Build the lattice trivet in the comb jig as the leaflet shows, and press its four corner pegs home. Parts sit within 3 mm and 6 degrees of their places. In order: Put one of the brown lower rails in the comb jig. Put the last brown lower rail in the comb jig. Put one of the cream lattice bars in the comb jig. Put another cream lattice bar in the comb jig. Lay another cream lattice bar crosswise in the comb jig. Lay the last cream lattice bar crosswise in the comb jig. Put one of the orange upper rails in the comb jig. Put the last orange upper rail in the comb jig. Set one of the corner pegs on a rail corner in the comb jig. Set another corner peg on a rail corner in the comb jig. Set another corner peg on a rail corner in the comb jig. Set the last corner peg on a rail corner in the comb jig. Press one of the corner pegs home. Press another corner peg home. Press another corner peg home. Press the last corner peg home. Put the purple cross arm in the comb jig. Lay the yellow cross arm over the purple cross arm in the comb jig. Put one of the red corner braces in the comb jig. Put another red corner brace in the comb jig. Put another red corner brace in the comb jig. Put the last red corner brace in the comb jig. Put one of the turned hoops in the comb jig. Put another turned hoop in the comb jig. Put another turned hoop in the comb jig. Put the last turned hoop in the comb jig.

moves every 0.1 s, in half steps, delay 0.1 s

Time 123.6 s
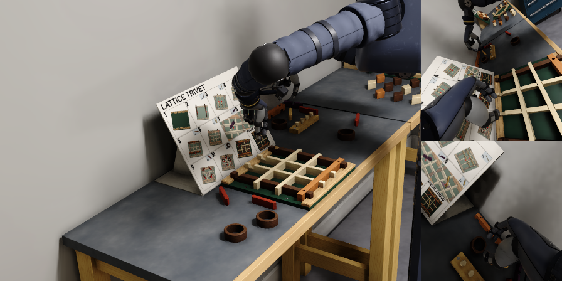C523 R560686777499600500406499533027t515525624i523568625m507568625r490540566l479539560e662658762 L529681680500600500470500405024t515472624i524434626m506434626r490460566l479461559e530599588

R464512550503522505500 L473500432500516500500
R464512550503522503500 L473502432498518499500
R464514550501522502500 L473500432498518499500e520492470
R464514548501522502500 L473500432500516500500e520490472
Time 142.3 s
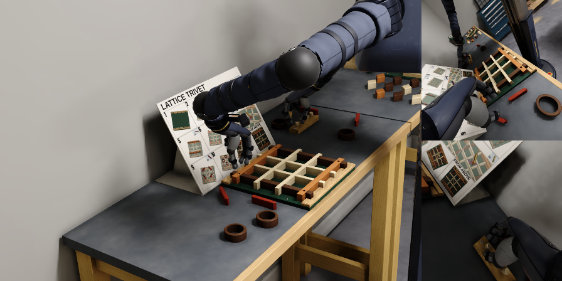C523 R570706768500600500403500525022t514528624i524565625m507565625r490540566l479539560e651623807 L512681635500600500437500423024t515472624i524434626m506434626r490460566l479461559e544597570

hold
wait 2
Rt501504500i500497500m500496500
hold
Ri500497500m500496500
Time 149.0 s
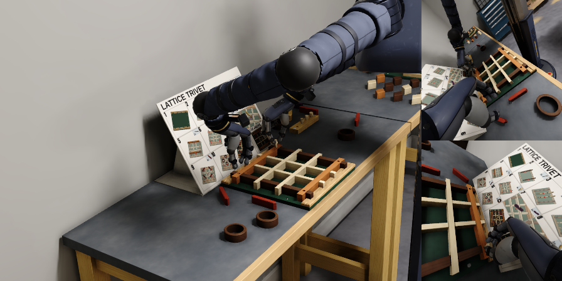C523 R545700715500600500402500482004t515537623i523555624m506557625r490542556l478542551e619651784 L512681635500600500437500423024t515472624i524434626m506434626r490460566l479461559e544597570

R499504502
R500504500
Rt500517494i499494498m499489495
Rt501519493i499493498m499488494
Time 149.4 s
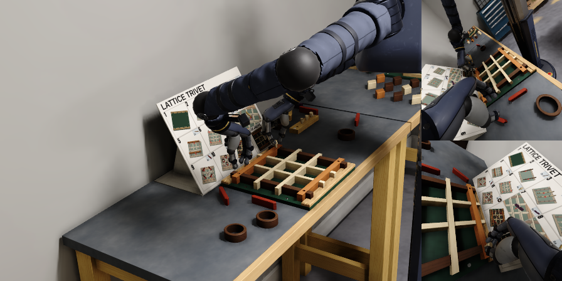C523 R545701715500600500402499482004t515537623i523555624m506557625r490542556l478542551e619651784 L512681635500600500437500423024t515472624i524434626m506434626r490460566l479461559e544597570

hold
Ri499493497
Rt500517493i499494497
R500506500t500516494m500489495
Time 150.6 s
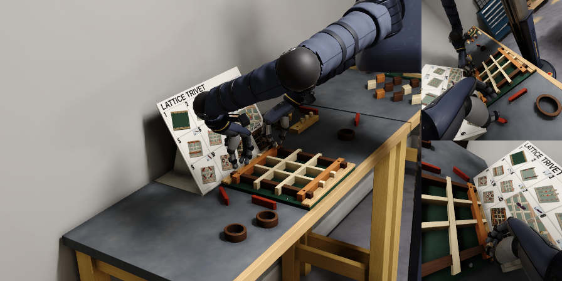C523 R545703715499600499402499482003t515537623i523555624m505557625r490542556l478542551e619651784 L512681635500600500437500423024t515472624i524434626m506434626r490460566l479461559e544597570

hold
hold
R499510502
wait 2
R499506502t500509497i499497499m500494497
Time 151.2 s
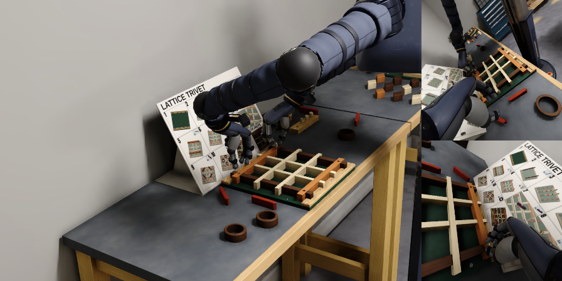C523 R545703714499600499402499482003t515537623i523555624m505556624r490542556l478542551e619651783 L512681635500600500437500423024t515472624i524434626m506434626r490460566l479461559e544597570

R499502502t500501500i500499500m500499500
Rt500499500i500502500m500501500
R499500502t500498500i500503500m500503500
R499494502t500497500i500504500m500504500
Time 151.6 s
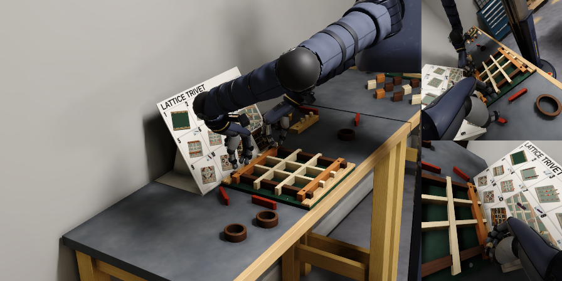C523 R545703715500600499402500482007t515535624i523556624m505558625r490542556l478542551e619651783 L512681635500600500437500423024t515472624i524434626m506434626r490460566l479461559e544597570

R499486502t500495500i500507500m500507500r500499502l500499501
R500474500t500494500i500506501m501506500r500499504l501497503
R500464500i500505501l500498505
R502462507i501503501m501502501r500499507
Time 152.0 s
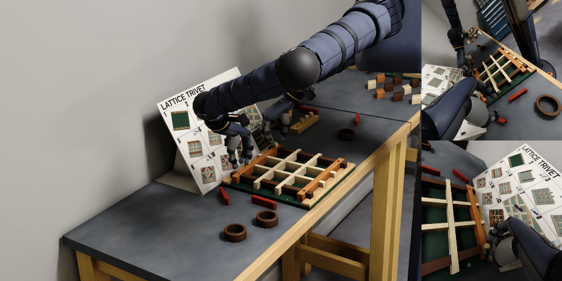C523 R545700715500600500402500482017t515530624i523562624m505564625r490542558l478540552e619651784 L512681635500600500437500423024t515472624i524434626m506434626r490460566l479461559e544597570

R506464516500504500500r500499505l500500502
R518476534501508498500r500499505l501500502
R529488553501510498500t500500501i500501500
R535498568500514500500e550466547
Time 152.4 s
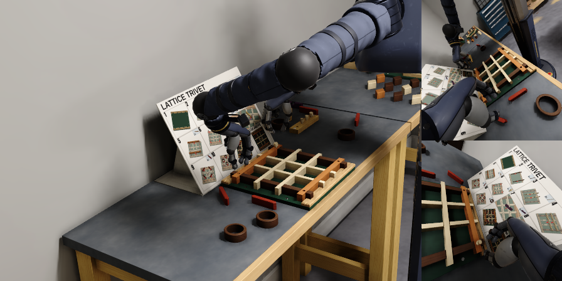C523 R548692720500600500401500486022t515528624i524565625m506566626r490540565l479539557e620648788 L512681635500600500437500423024t515472624i524434626m506434626r490460566l479461559e544597570

R538504575500516500500l500500502
R539506579500516500500
R541504579500516500500l500500502
R539504579500516500500
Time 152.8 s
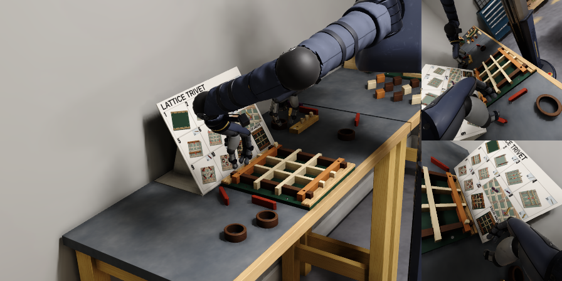C523 R556693737500600500400500498023t515528625i524566625m506566626r490540566l479539559e633640798 L512681635500600500437500423024t515472624i524434626m506434626r490460566l479461559e544597570

R539504579500516500500
R539504579500516500500
R541502577500516500500
R541502577500516500500
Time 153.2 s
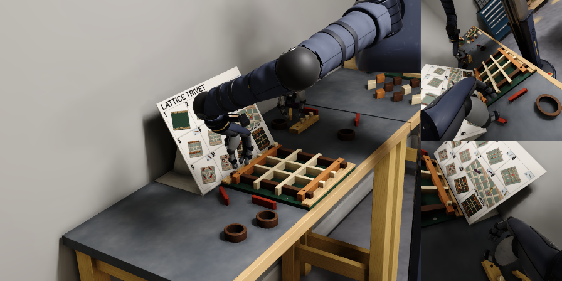C523 R565694755500600500401500511022t515528625i524566625m506566626r490540566l479539559e645627806 L512681635500600500437500423024t515472624i524434626m506434626r490460566l479461559e544597570

R537504576500516500500
R534506572501516498500
R531510562501514498500
R520518541500508500500
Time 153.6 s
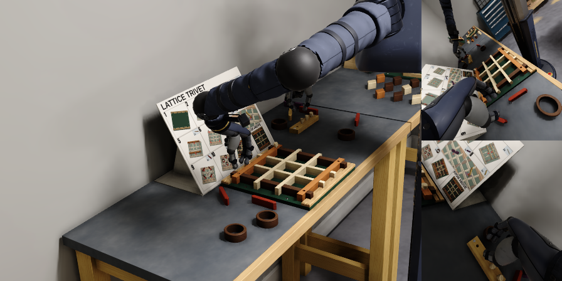C523 R573695771500600499403500523022t515528625i524566625m506566626r490540566l479539559e653612812 L512681635500600500437500423024t515472624i524434626m506434626r490460566l479461559e544597570

R509524521502504501500e499496502
R504526507
R502524501
R501518498
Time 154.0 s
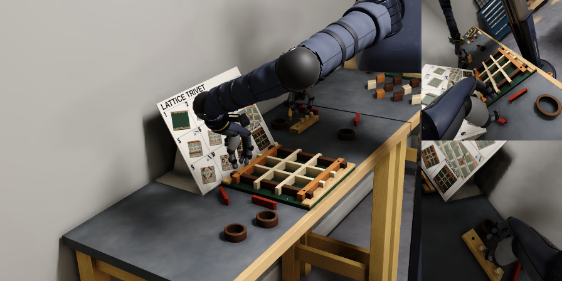C523 R575700776500600500403500525022t515528625i524566625m506566626r490540566l479539559e654610812 L512681635500600500437500423024t515472624i524434626m506434626r490460566l479461559e544597570

R500510500
R501506498
hold
hold
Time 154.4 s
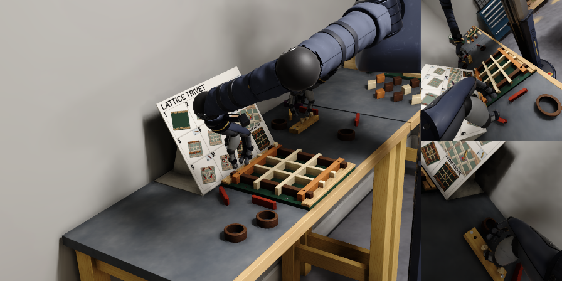C523 R575702776500600500403500525022t515528625i524566625m506566626r490540566l479539559e654612812 L512681635500600500437500423024t515472624i524434626m506434626r490460566l479461559e544597570

hold
R500502500
R500506500
R501512498498500499500
R503516497
R502516499
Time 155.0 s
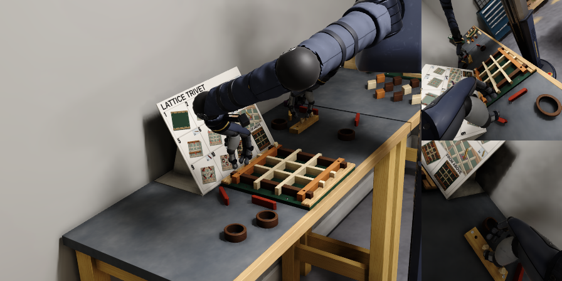C523 R575703775500600500403500525022t515528625i524566625m506566626r490540566l479539559e654613811 L512681635500600500437500423024t515472624i524434626m506434626r490460566l479461559e544597570

R500514500
R500510500
R500506500
hold
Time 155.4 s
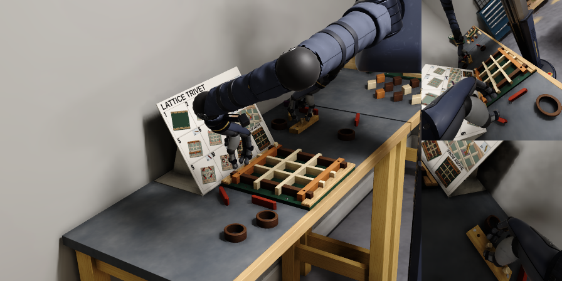C523 R575706775500600499403501525022t515528625i524566625m506566626r490540566l479539559e654615810 L512681635500600500437500423024t515472624i524434626m506434626r490460566l479461559e544597570

hold
hold
R500500500t500506500i500496500m500494500
hold
Rt500506500i500495500m500494500
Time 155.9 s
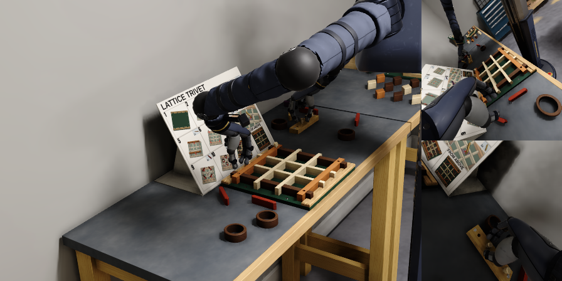C523 R575707775500600499403501525021t515529625i524565625m506565626r490540566l479539559e654616810 L512681635500600500437500423024t515472624i524434626m506434626r490460566l479461559e544597570

Rt500505500i500495500m500495500
Rt500504500i500495500
Rt500501499i500499500m500499499
Rt501510496i499497498m500495497r500500499l500500499
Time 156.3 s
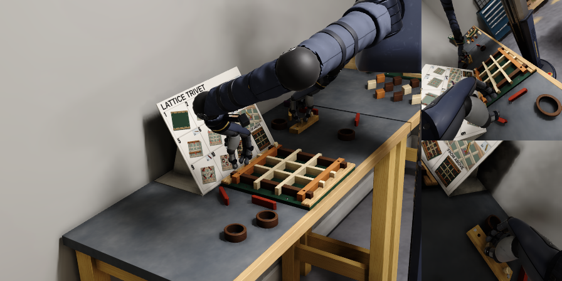C523 R575707775500600499403500525008t515535625i524558625m506559626r490540566l479539559e654616810 L512681635500600500437500423024t515472624i524434626m506434626r490460566l479461559e544597570

Rt501518493i498494497m500491495r500500497l500500497
Rt501518493l501500497
Rt501516494m499491496r500500497
Rt500514495r500500497l501501498
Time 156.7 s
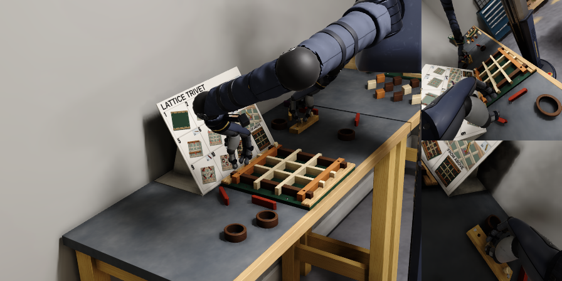C523 R575707775500600499403501525005t516538623i523557624m507558625r490540563l479539557e654616810 L512681635500600500437500423024t515472624i524434626m506434626r490460566l479461559e544597570

Rl500500498
Rr500500497l500500498
R500498500r500500497l500500498
R500494500
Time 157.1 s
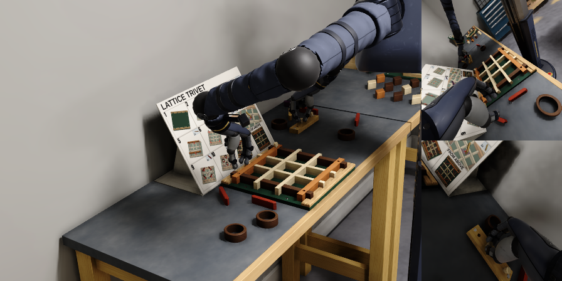C523 R575707775500600499403501525005t516538624i523557624m506558625r490540561l479539555e654616810 L512681635500600500437500423024t515472624i524434626m506434626r490460566l479461559e544597570

R500488500r500501497l500501498
R500484500
R500480500
R501474498t499513495r499501499l500501499
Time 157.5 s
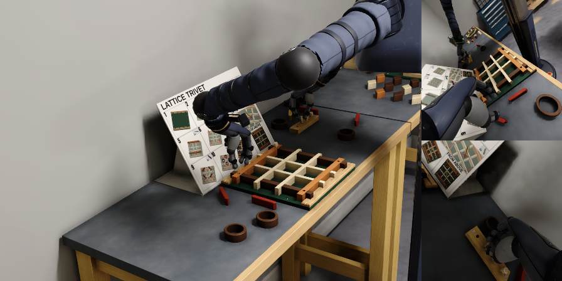C523 R575704775500600499403500525005t516538624i523557624m506558625r491541557l479540552e654614811 L512681635500600500437500423024t515472624i524434626m506434626r490460566l479461559e544597570

R501468496
R500460494
R498458485500498500500r500502499l500501499
R493464471500496500500
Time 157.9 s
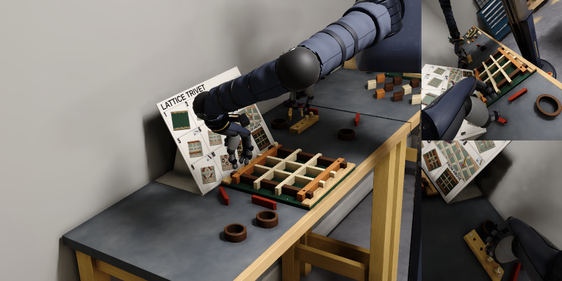C523 R575696774500600500403500525005t515538623i523557624m506558625r490542557l478541551e655609812 L512681635500600500437500423024t515472624i524434626m506434626r490460566l479461559e544597570

R485474455500494500500
R477486434500492500500
R472496420500490500500
R470498419500488500500
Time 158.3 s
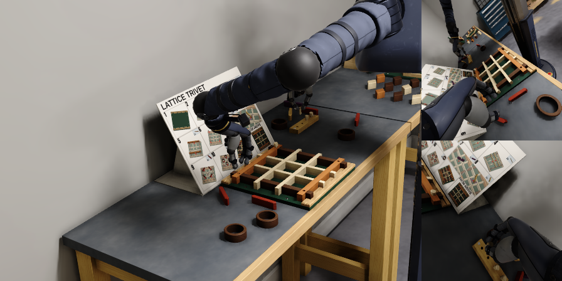C523 R572692762500600499402500520005t515538623i523557624m506558625r490543556l478542551e652615811 L512681635500600500437500423024t515472624i524434626m506434626r490460566l479461559e544597570

R470498419500488500500e461572469
R470498419500488500500e456570465
R470498421500488500500e453568460
R467500423500488500500e450564455
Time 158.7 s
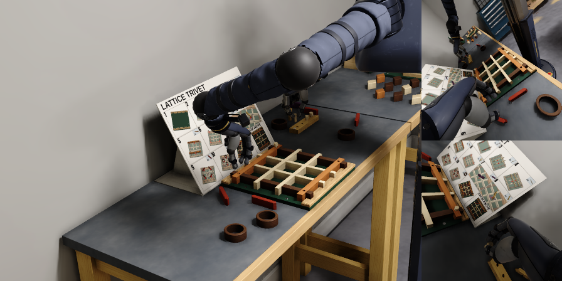C523 R565691744500600500401500511004t515538623i523557624m506558625r490543556l478542551e644632804 L512681635500600500437500423024t515472624i524434626m506434626r490460566l479461559e544597570

R463498424499490502500e447560452
R460498427500490500500
R455498430500490500500
R452500431500490500500
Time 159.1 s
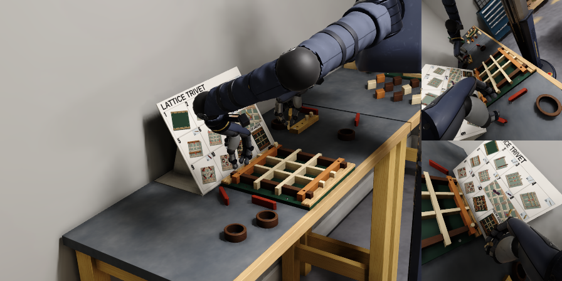C523 R556691727500600500400500503004t515538623i523557624m506558625r490543556l478542551e632645793 L512681635500600500437500423024t515472624i524434626m506434626r490460566l479461559e544597570

R450500433500490500500t499512496
R447500434499490502500
R446500433499490502500e435516449
R446500433500490500500t499514495i500495498m500491495e433510451
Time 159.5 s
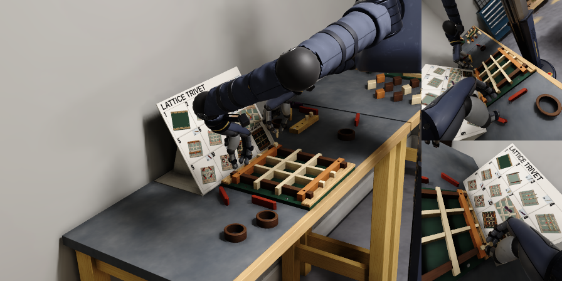C523 R545691712500600500400500495005t515538624i523557624m506558625r490543556l478542551e618653780 L512681635500600500437500423024t515472624i524434626m506434626r490460566l479461559e544597570

R445500435500490500500t499516494i500494498m500490495
R447500436500490500500t500518493i499493498m500489495
R447500434499490502500t500519493m500488495
R447500434498490501500
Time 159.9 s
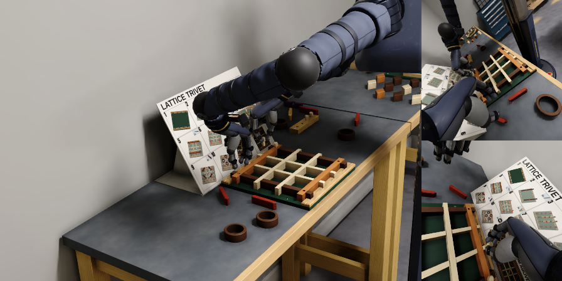C523 R533691697500600500401500487004t515538624i524556624m506558625r490543556l478542551e604655768 L512681635500600500437500423024t515472624i524434626m506434626r490460566l479461559e544597570

R447498434498490501500t500517493m499488494
R447498436500490500500t499516494i499495498m499489495e446488446
R447498436500490500500t499514495i499496498m499490495e446482446
R448500438499490502500t499513495e453482446
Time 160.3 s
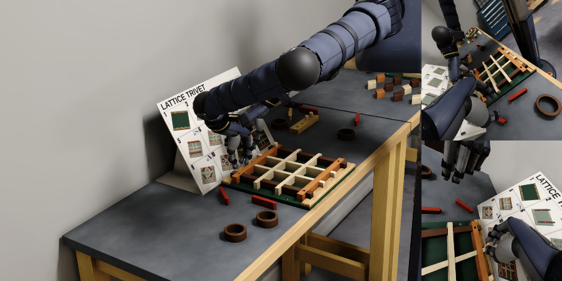C523 R521691682501600500402501479004t515538624i523556624m506558625r490543556l478542551e592654755 L512681635500600500437500423024t515472624i524434626m506434626r490460566l479461559e544597570

R456504447499492502500t499512495
R469510461499494502500e472486465
R482514476t500513495e478484484
R492520490t500516494i499495498m500489495e486488498
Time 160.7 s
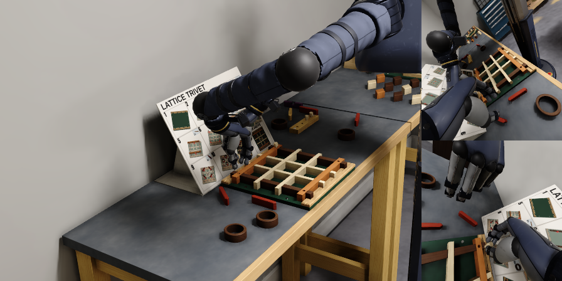C523 R513692672500600500403500474004t515538624i523556624m506558625r490543556l478542551e584650744 L512681635500600500437500423024t515472624i524434626m506434626r490460566l479461559e544597570

R499522498498500499500t500514495i499496499m500490495e493494504
R499522502t500511496i499497499m499491496e495496505
R499516502m499491496e494494507
R500510500e492492506
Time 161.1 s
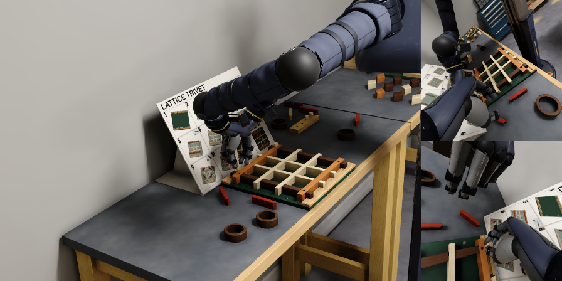C523 R512698671500600500403500474004t515538624i523556624m506558625r490543556l478542551e581648744 L512681635500600500437500423024t515472624i524434626m506434626r490460566l479461559e544597570

R501504498e492492506
R502502501e490490506
Re492492506
hold
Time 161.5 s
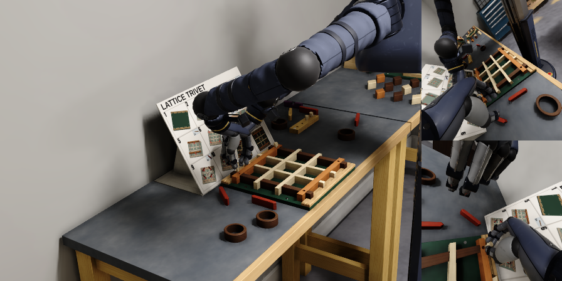C523 R512699671500600500403500474005t515537624i523556624m506558625r490543556l478542551e579646746 L512681635500600500437500423024t515472624i524434626m506434626r490460566l479461559e544597570

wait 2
R502500499
R505502497
R505504497
R502504499
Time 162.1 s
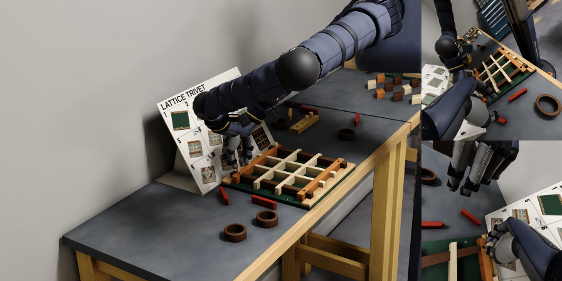C523 R512699670500600500403500474005t515537624i523556624m506558625r490543556l478542551e579646746 L512681635500600500437500423024t515472624i524434626m506434626r490460566l479461559e544597570

R502504499
R500504500
R500506500e496496501
R500506500e491492504
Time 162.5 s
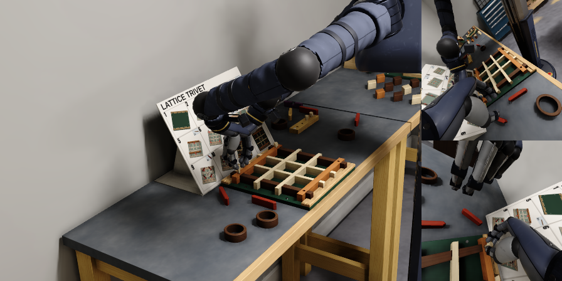C523 R513700670500600500403500474005t515537624i523556624m506558625r490543556l478542551e579646746 L512681635500600500437500423024t515472624i524434626m506434626r490460566l479461559e544597570

R500504500e490490506
R499504502e491490504
Re495494503
R502504501
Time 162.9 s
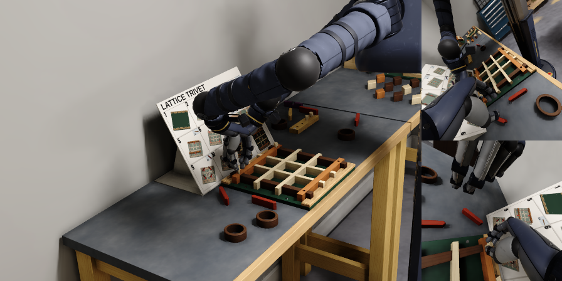C523 R513701670500600500403500474005t515537624i523556624m506558625r490543556l478542551e577644746 L512681635500600500437500423024t515472624i524434626m506434626r490460566l479461559e544597570

hold
hold
Rt500514495i500496498m499490495
Rt501516494i499495498m499489494
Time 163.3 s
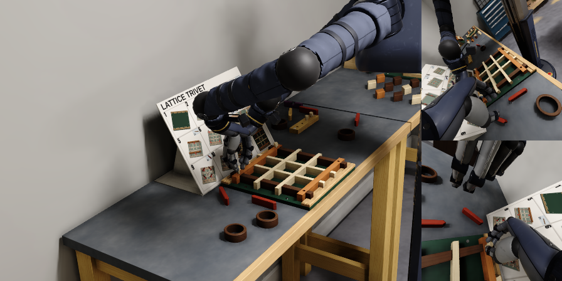C523 R513701670500600500403500474005t515537624i523556624m506558625r490543556l478542551e577644747 L512681635500600500437500423024t515472624i524434626m506434626r490460566l479461559e544597570

Rt501518493i499494498m499488494
R500504500t501516494i499496499m500489495
R500506500t500513496m501491496
R500508500t500515494i499495498m501490495
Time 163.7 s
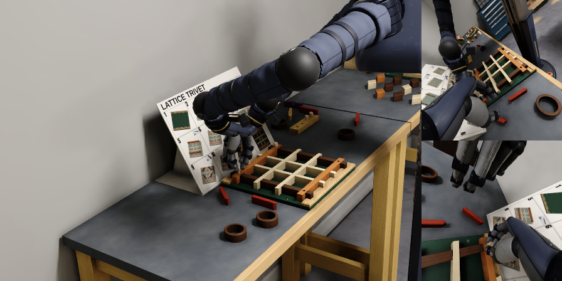C523 R513701670500600500403500474003t515538623i523556624m505558624r490543556l478542551e577644746 L512681635500600500437500423024t515472624i524434626m506434626r490460566l479461559e544597570

R500510500t500517494i499494498m500489495
R499510502t501519492i499493497m499488494
R500508500i499494498
Rt501518493e496496501
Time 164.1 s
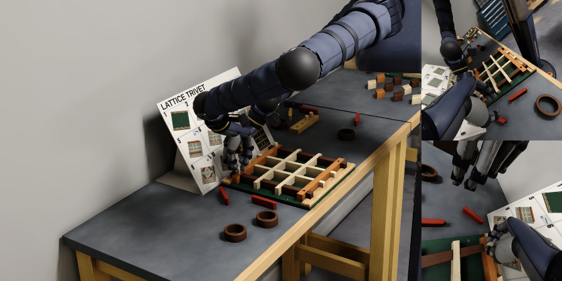C523 R513703670500600500403500474004t515538624i524556624m506558625r490543556l478542551e578644746 L512681635500600500437500423024t515472624i524434626m506434626r490460566l479461559e544597570

R500504500
R499504502
hold
Rt500517494m500489495
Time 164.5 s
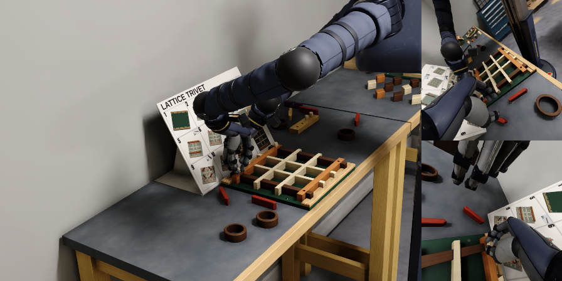C523 R513703670500600500404500474003t515538623i524556624m505558624r490543556l478542551e577644746 L512681635500600500437500423024t515472624i524434626m506434626r490460566l479461559e544597570

hold
Rt500512495i499496498m500491496
R499502502t500504499i500499500m500497499
R499500502t500499500i500501500m500501500
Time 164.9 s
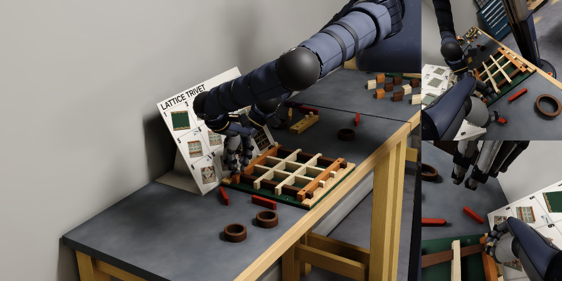C523 R513703670500600500404500474004t515538624i524556624m506558624r490543556l478542551e577644746 L512681635500600500437500423024t515472624i524434626m506434626r490460566l479461559e544597570

R500498500t500498500i500502500m500502500
R500498500t500498500i500504500m500503500
R500492500t500497500i500505500m500504500e493492502
R500484500t500493500i500507501m500506500r500498504l500498504
